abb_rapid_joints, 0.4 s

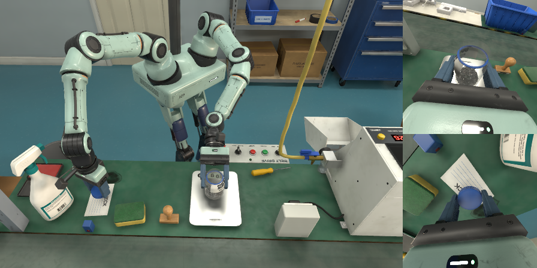R joints 76 43 32 75 -38 52 -147, 252 -631 47, 0 0 -100, -93 -35 0, 52. L joints -17 94 45 59 15 -27 97, 534 -357 101, 66 -66 -36, -71 -71 0, 63. Torso joints 340. Camera 865 -725 796, -53 50 -69, 69 73 0
T_ROB_R: MoveAbsJ [76.5,43.2,31.5,75.2,-37.6,51.9,-147.3], vmax, fine, tool0;
T_ROB_R: g_MoveTo 52.2;
T_ROB_L: MoveAbsJ [-16.8,94.2,44.6,58.8,15.2,-26.9,97.3], vmax, fine, tool0;
T_ROB_L: g_MoveTo 63.4;
Set_torso [339.7];

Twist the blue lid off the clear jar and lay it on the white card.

T_ROB_R: MoveAbsJ [76.1,46.8,30.0,73.4,-38.9,49.5,-147.2], vmax, fine, tool0;
T_ROB_R: g_MoveTo 42.4;
T_ROB_L: MoveAbsJ [-17.8,97.2,45.6,52.9,12.4,-24.2,98.1], vmax, fine, tool0;
T_ROB_L: g_MoveTo 52.0;
